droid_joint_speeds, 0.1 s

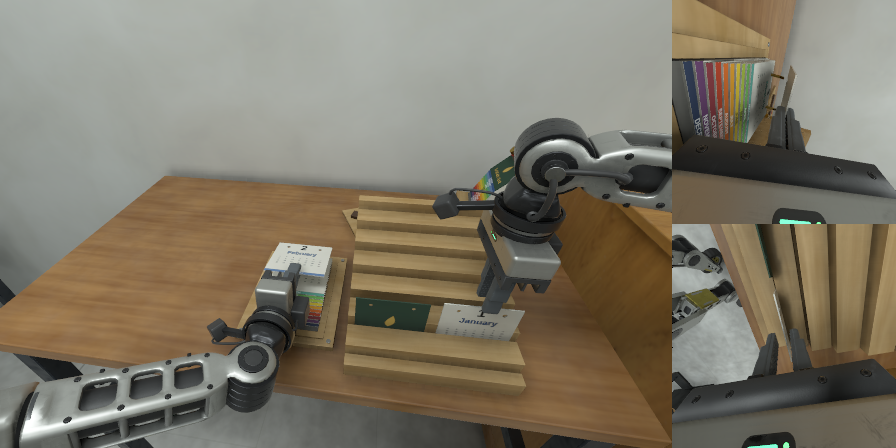R joints 115 85 -115 130 -88 89 -17, 310 -328 138, -1 0 -100, 88 -47 -1, 18. L joints 61 14 -103 94 150 58 -167, 514 -99 76, 87 -47 -15, 13 -7 99, 1. Torso joints 487. Base. Head -21 37. Camera 121 -31 475, 75 -28 -60, -35 -94 0

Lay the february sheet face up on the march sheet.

[-0.06, 0.01, -0.03, 0.02, -0.06, -0.06, 0.01, 0.83, -0.02, 0.00, -0.01, -0.01, -0.04, 0.00, 0.02, 1.00, 0.000, 0.000, 0.000, 0.00, 0.00, 0.00]
